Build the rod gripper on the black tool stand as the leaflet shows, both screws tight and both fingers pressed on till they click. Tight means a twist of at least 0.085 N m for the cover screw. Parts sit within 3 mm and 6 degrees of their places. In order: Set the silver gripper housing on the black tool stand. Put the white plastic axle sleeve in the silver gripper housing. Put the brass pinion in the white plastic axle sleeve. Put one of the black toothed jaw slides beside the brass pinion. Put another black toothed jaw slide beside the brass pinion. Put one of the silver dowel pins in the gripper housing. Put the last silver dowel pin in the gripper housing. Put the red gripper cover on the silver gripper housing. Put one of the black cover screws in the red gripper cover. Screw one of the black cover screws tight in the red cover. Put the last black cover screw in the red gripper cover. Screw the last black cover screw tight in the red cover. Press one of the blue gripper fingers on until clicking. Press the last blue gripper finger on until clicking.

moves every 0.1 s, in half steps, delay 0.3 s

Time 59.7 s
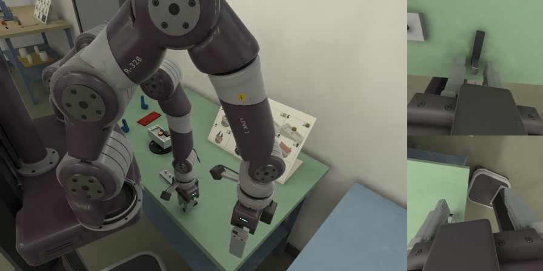C538 R528631325500600500454500411094e493512326 L490693389500600500562500422032e475568393

hold
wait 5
L497488503
L497478503
L498464501
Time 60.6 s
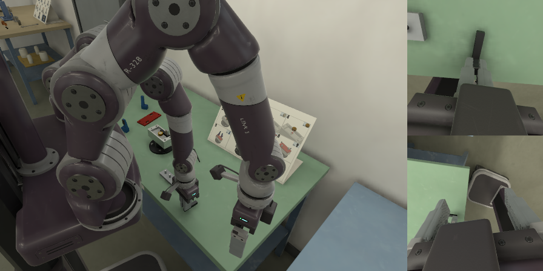C538 R528631325500600500454500411094e493512326 L490693389500600500562500422009e475568393

L498454501
L498460501
L498474501
L498488501
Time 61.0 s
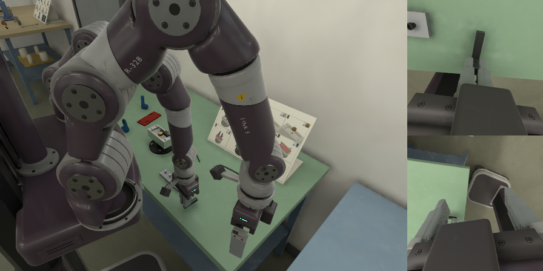C538 R528631325500600500454500411094e493512326 L490687389500600500562500422009e474564393

hold
hold
hold
hold
